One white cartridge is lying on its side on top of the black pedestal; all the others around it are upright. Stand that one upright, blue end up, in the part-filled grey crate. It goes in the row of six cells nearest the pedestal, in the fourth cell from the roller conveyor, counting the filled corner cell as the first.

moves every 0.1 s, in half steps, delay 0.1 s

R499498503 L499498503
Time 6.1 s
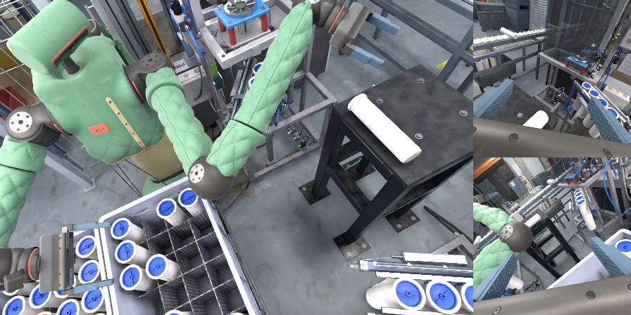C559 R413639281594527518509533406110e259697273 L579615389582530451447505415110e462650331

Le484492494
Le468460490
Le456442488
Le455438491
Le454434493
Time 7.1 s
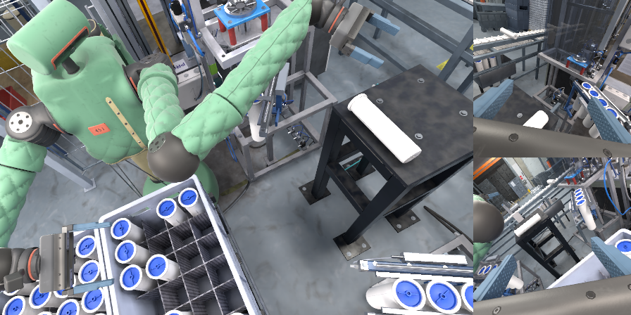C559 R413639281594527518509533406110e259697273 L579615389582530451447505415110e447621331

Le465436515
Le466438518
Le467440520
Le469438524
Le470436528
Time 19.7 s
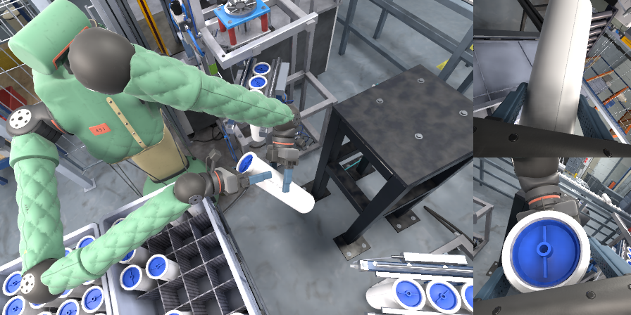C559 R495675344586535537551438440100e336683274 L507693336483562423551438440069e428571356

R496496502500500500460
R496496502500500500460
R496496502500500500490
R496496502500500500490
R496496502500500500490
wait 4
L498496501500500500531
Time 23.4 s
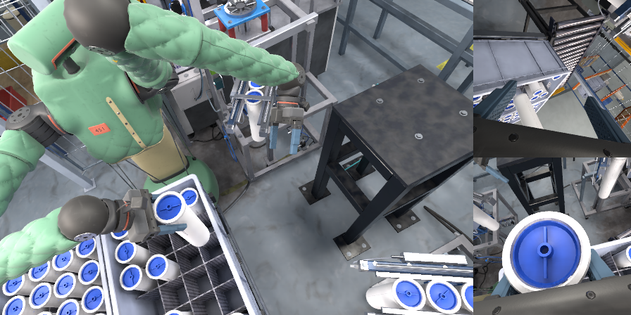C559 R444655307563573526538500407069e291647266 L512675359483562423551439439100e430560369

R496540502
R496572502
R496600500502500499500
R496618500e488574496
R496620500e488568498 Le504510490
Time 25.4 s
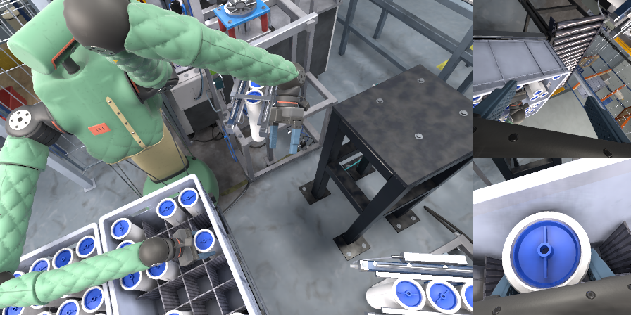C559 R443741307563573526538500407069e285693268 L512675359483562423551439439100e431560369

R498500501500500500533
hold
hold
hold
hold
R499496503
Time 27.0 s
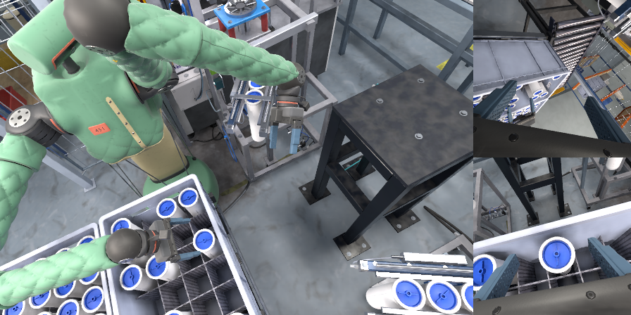C559 R436705304563573526538500407102e279675266 L512675359483562423551439439100e431560369

hold
hold
hold
hold
hold
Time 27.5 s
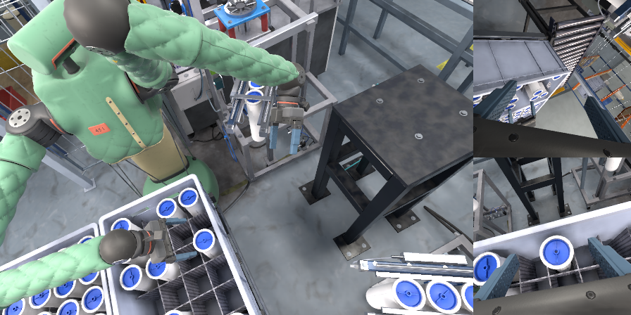C559 R435703303563573526538500407102e277674266 L512675359483562423551439439100e431560369

hold
hold
hold
hold
hold
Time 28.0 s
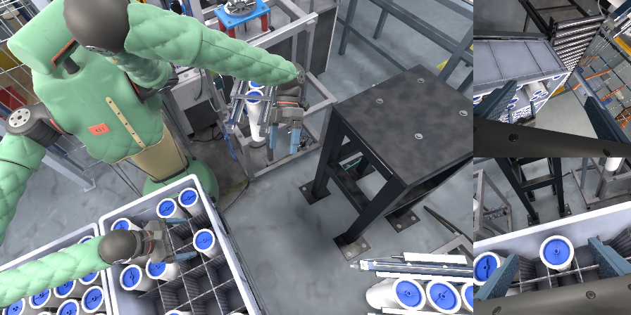C559 R435703303563573526538500407102e277674266 L512675359483562423551439439100e431560369

done
